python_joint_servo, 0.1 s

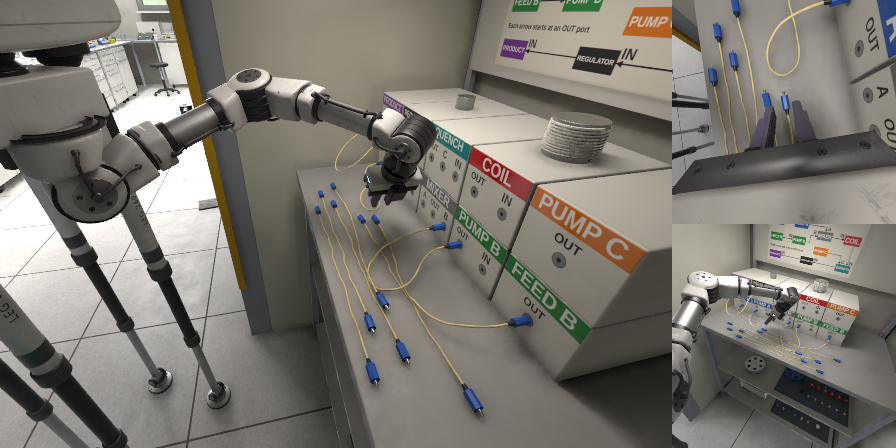R joints -63 107 100 85 -87 -106 -138, 720 304 77, -25 46 -85, 87 49 1, 24. Torso joints 624. Base. Camera 787 -355 454, -22 80 -56, 97 26 0
arm.servo_j([-1.096, 1.869, 1.738, 1.489, -1.516, -1.852, -2.407])
arm.gripper.move(0.024)
torso.move(0.624)
base.move(0.000, 0.000, 0.000)

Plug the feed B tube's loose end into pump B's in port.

arm.servo_j([-1.115, 1.839, 1.778, 1.508, -1.490, -1.809, -2.420])
